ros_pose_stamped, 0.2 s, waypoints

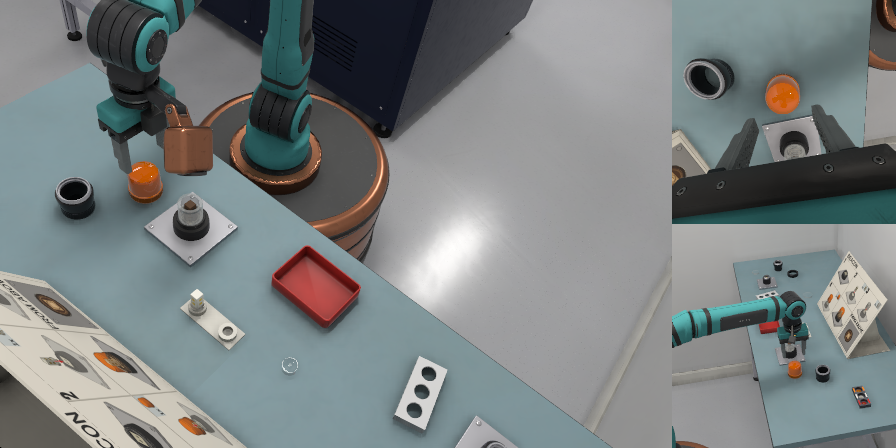R 570 248 103, 1 0 -100, -98 -19 -1, 66. Camera 876 900 854, -49 -38 -78, -74 65 15
pose: {position: {x: 0.5698, y: 0.2483, z: 0.1030}, orientation: {x: -0.770, y: 0.638, z: 0.000, w: 0.003}}
gripper: {position: 0.0663}

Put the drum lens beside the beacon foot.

pose: {position: {x: 0.5614, y: 0.2917, z: 0.1187}, orientation: {x: -0.770, y: 0.638, z: -0.002, w: -0.001}}
gripper: {position: 0.0623}
